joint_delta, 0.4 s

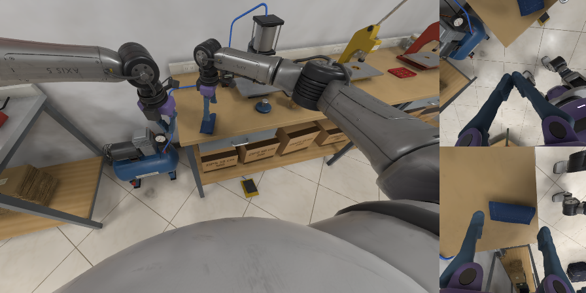R joints 79 15 -81 61 -101 89 -17, 606 -104 95, 0 3 -100, -89 46 2, 100. L joints 105 20 -110 97 -82 71 -131, 485 58 145, 8 -4 -100, -43 -90 0, 0. Torso joints 228. Camera 111 -18 508, 58 -15 -80, -25 -97 0

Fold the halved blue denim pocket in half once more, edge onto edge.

R497495490498493498478500
